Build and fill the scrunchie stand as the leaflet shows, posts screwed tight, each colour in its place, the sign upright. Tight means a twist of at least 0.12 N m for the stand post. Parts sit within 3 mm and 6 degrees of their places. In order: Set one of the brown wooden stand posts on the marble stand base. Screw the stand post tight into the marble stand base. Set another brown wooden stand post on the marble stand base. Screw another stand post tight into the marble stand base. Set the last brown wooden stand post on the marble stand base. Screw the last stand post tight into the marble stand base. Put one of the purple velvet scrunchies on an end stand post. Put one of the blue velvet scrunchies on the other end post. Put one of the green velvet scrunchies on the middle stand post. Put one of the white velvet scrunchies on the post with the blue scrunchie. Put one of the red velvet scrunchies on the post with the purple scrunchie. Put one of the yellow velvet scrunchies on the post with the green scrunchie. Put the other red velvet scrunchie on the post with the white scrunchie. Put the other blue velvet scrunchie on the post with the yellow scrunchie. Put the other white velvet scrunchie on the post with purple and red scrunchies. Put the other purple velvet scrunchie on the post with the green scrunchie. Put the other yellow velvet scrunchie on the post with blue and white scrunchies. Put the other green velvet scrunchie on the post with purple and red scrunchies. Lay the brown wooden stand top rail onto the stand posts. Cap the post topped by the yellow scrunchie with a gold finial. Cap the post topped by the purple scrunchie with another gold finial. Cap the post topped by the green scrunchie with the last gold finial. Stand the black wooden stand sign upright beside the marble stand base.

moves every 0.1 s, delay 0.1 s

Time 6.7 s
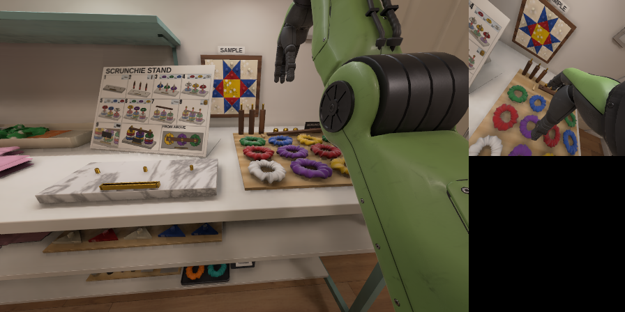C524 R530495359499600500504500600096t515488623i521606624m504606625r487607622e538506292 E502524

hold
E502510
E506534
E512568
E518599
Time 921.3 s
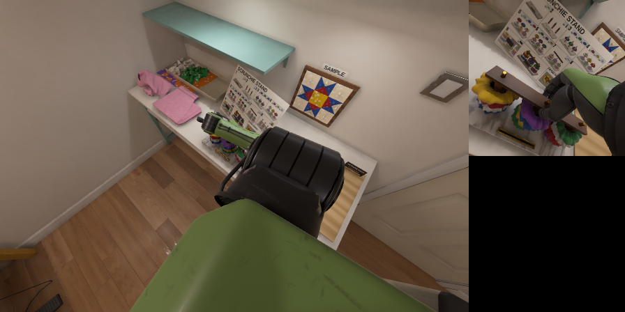C560 R493663372501600499567500575025t515527624i523567625m506567625r490544555e540617316 E442560

Rt500497500i500503500m500504500
Rt500493500i500507500m500507500r500499502
R500500499t500491500i501509500m500508500r500499505
Rt500493500m500506500r500499505
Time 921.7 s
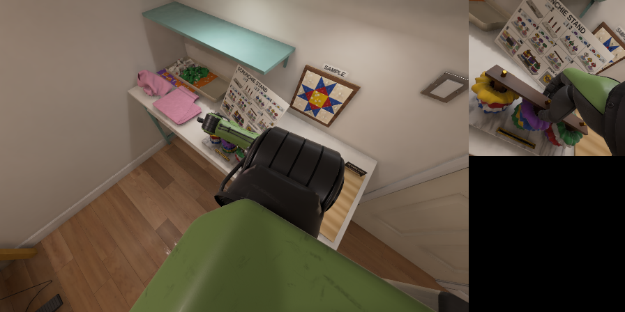C560 R493663372501600499567500575038t515520624i523573625m506573625r490543557e540617316 E442560

Rr500499505
Rm500502500r500499505
Rr500499504
Rr500499504
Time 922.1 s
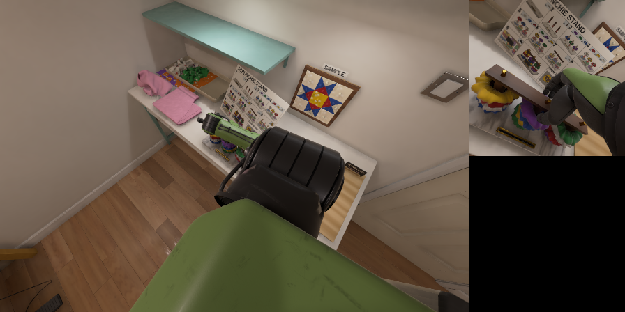C560 R493663372501600499567500575045t515517624i524577625m506577625r490541564e540617316 E442560

Rr500499502
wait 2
R500498500
R500492500e500493500
R500484500e500484500
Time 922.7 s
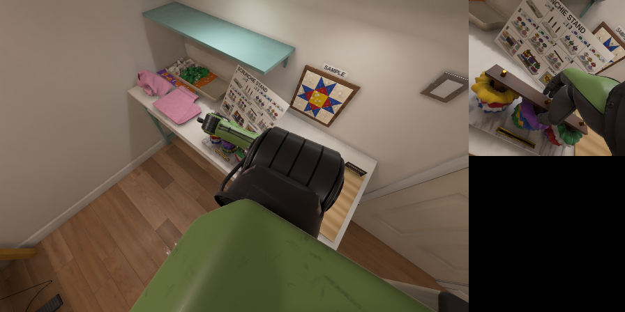C560 R493663372502600499567500575046t515516624i524577625m506577625r490540566e540616316 E442560

R500479500e500478500
R500479500e500478500
R500484500e500484500
hold
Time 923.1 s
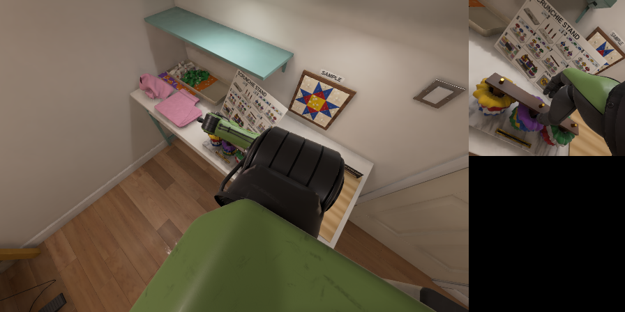C560 R493663372501600499567500575046t515516624i524577625m506577625r490540566e540617316 E442560

hold
hold
hold
hold
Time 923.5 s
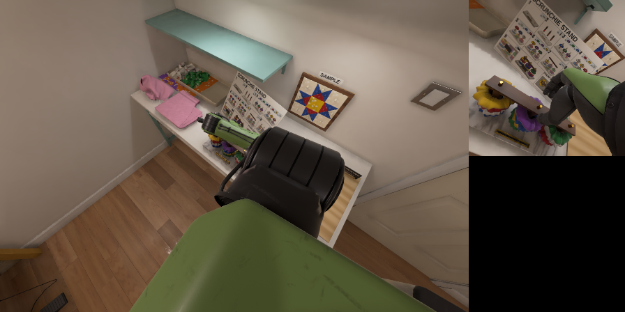C560 R493663372502600499567500575046t515516624i524577625m506577625r490540566e540617316 E442560

R501497499501501501500t500505500i500496500m500496500
R502494498503503501500
R506493497504504501500i500496500m500496500
R511493495505504501500t500504499i500499500
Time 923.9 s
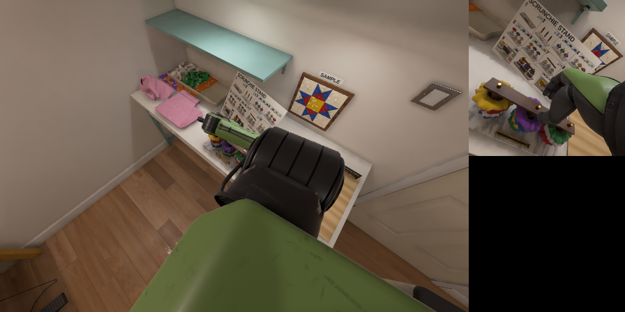C560 R494661372500600503569498572038t515521624i524573625m506574625r490540566e542616316 E442560

R518494493506504500500t501512498i499495500m500495499r500500498
R525496493506505499500t500503500i500499500m500499500r500499500
R533500493506504497500t501508498i500495499m500495499r500500498
R540503492506503495500t499494501i501502500m500501501r500500501
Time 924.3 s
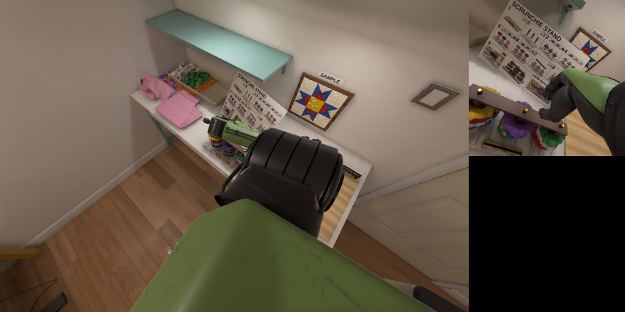C560 R504660369502599512573490567028t516527624i523570625m506571625r490540565e553612315 E442560

R543506492505502495500
R544508492504500494500i500503501m500503501
R543509494503499494500
R542509495502498494500
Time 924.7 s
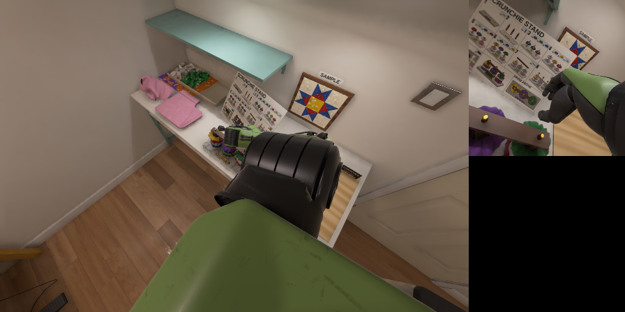C560 R523663366511598518573480566035t515522624i524572625m506572625r490540566e567603314 E442560

R543511495501498493500
R544512495500497493500
R544512495499497494500
R543511495499496495500
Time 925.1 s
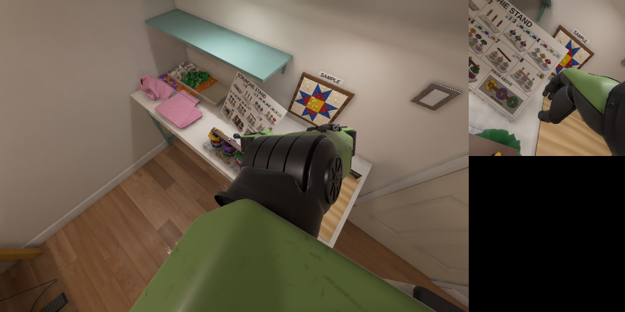C560 R542668364519596520567473569035t515522624i524572625m506572625r490540566e576592314 E442560

R542512496498496496500
R542513498497496496500
R542514500496497496500
R542515501496497497500
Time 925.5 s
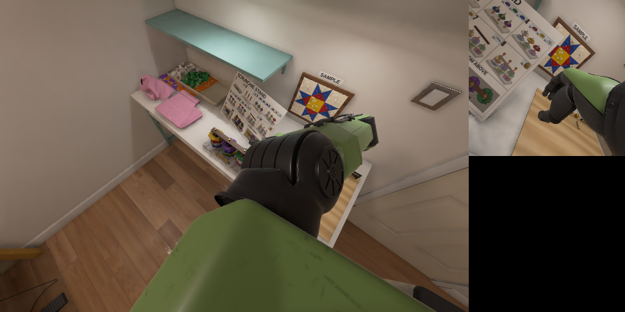C560 R560673364524596518561471573035t515522624i524572625m506572625r490540566e582583315 E442560

R543515502496498498500
R543514502496498499500
R544512503496498499500
R544511503496498500500
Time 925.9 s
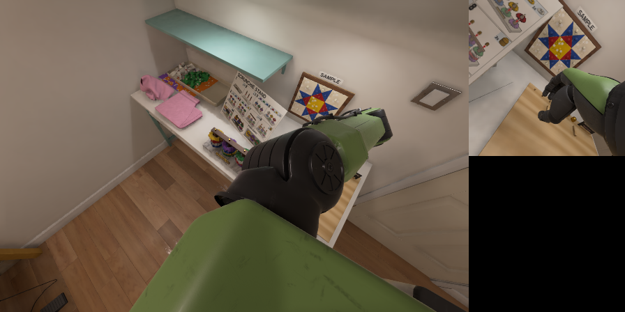C560 R579680365525596513558474577035t515522624i524572625m506572625r490540566e585578314 E442560

R545510503496498501500
R545509503496499501500
R545508504496499502500
R546506504496499503500
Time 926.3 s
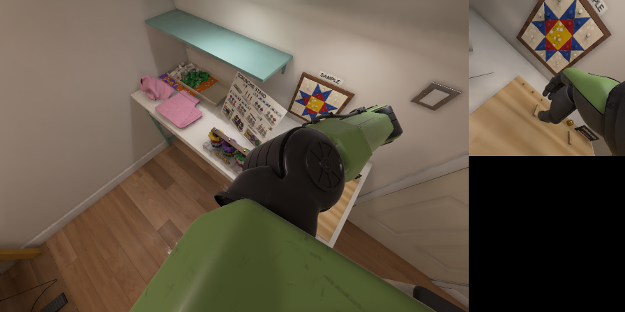C560 R598684366523597507557481580035t515522624i524572625m506572625r490540566e587576313 E442560

R546504503496499504500
R544503502496498505500
R542502502496498508500
R538502502497498510500
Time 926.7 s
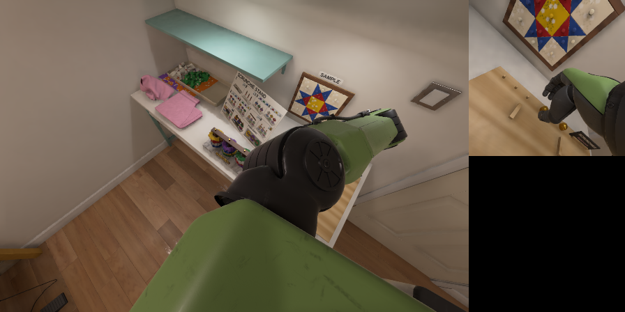C560 R617686367514599502556491582035t515522624i524572625m506572625r490540566e588577310 E442560

R528503502498498510500
R516503501499498509500
R507502500500498506500
R502502500500499504500
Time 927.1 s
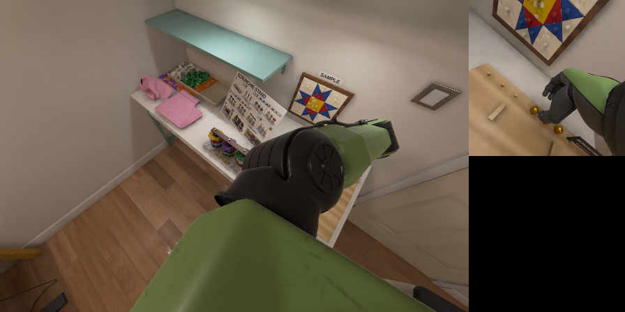C560 R625687367501600500555500584035t515522624i524572625m506572625r490540566e587583307 E442560

hold
hold
R500500500500500500500
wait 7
R500500500
R500504500e499506500
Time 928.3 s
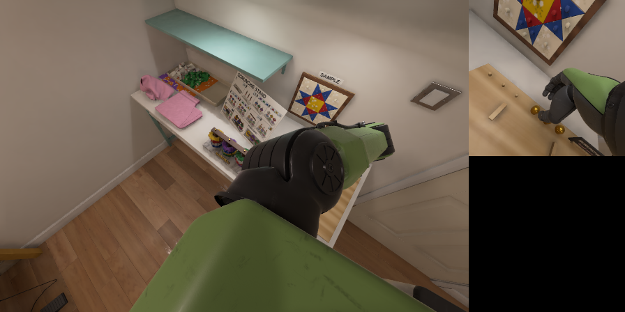C560 R625687367499600500554500584035t515522624i524572625m506572625r490540566e586584307 E442560

R500512500e499513500
R500520500e499521500
R500525500e499526499
R500525501e499526499
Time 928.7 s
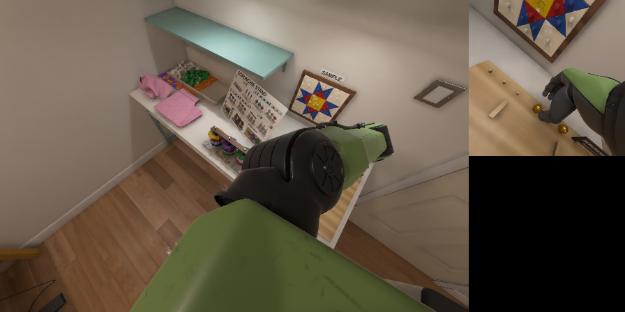C560 R625687367499600500554500584035t515522624i524572625m506572625r490540566e586586307 E442560

R500520501e500520501
R500512500
hold
R499500499
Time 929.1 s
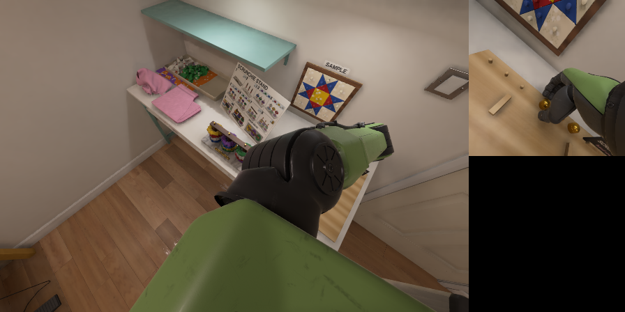C560 R625687367500600500554500584035t515522624i524572625m506572625r490540566e586585307 E442560

hold
hold
hold
Rt500506500i500492500m500492500
Ri500489500m500489500
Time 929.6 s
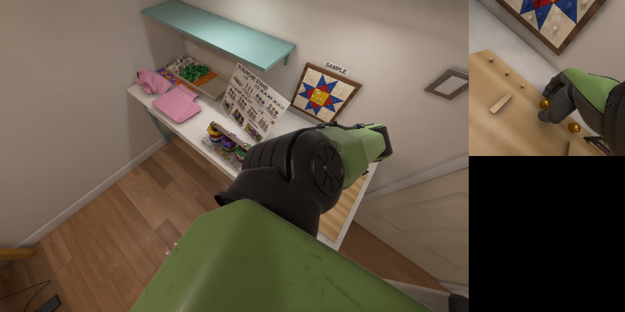C560 R625688367500600500554500584033t515523624i524571626m506571625r490540566e586585307 E442560

Ri500494500m500495500
Rt500504500i500495500m500495500
Rt500504500
Rt500504500
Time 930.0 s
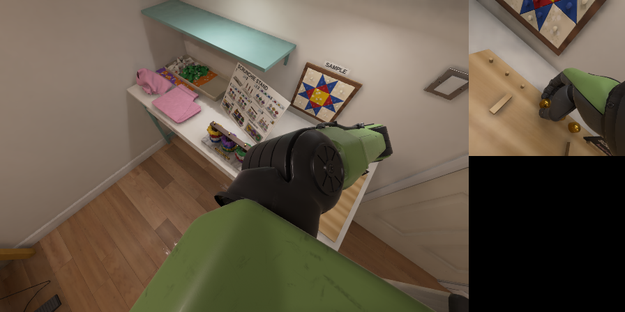C560 R625688367500600500554500584018t515529624i524562626m506563626r490540566e586585307 E442560

Rt501505499i499496499m500497499
Rt501512496i499493497m500494497r500500497
Rt501514495i499492497m499493496
Rt501510497i499494498m499495498r500500497
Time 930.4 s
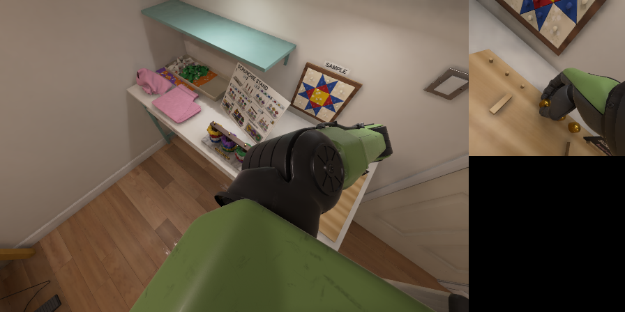C560 R625688367499600500554500584014t515532624i524561625m506561625r490540564e586585307 E442560

Rt501511497i499493498m500494498r500500497
Rt501513496i498492498
Rm500493498r500500497
R500498500t501512497i499493498m500494498r500500497
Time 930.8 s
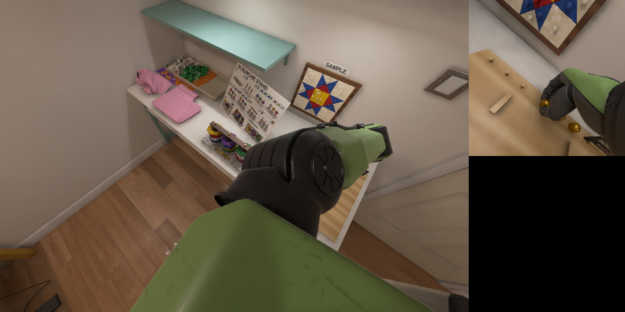C560 R625688367500600500554500584014t515532624i524560625m506560625r490540561e586585307 E442560

R500491500t500510497i499494498m500495498e501491501
R500483500t500509498i499495498m500496498r500501497e500484500
R500479500t500507499i499496499m500497499e499480500
R500481499t500505499i499497499r500501499e500482499
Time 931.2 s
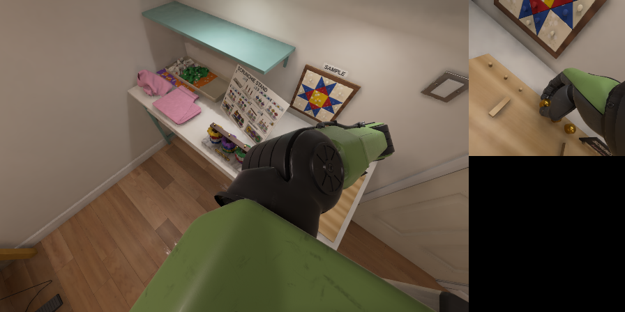C560 R625687367500600500554500584014t515531624i524560625m506560625r490541557e586584307 E442560

R500488499m500498499r500501500e500489499
Rt500504499i499498499m500498499r500501501
Rt500503499m500499499r500500502
Rt500502500i500498500r500499503
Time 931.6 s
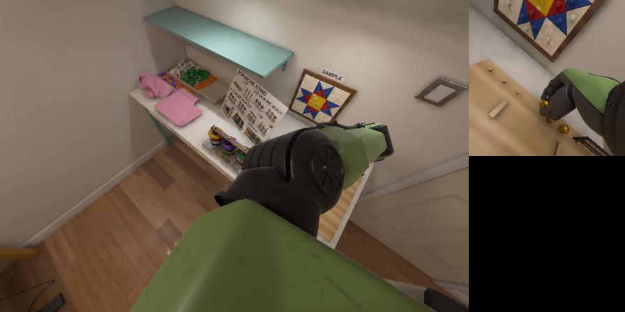C560 R625687367499600500554500584015t515531624i524561625m506561625r490542558e586584307 E442560

Ri500498500r500499503
R499499500t500505499i500497500
R499499500500500499500t500504499
R499499500500500498500i499498500m500499500
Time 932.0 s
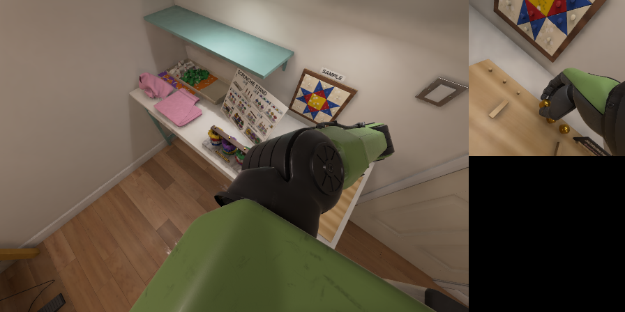C560 R625687367500600500554500584015t515530625i524561626m506561625r490541560e586584307 E442560

R497498500500501495500t500502499i499499499r500500501
R492497499500501493500m500499500
R482497498501501491500i500499499r500500502
R469497496502502490500
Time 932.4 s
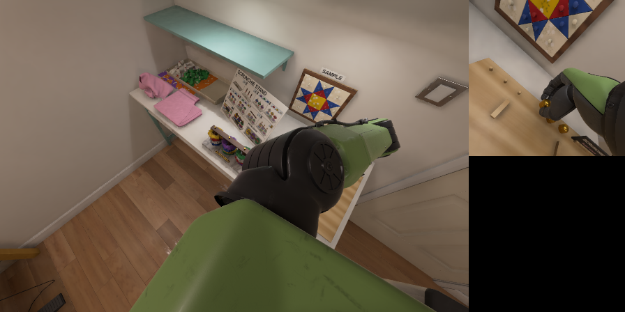C560 R622686367509600500555495583016t515530624i524561625m506561626r490541562e587580308 E442560

R459497494503502490500t500506498i500497499m500497499
R454497494503501492500t500508498i499496499r500500498
R454497494503501494500m500496498
R454496495504501496500t501509498i499495499m500495498r500500497
